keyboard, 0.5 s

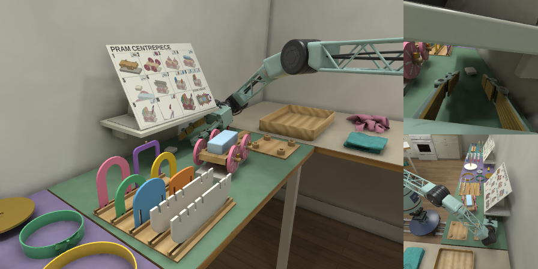R -56 424 1131, -68 32 -65, -69 0 72, 75. Base. Camera 462, 0 34 94, 100 0 0

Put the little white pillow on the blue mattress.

> a21 f11 s21
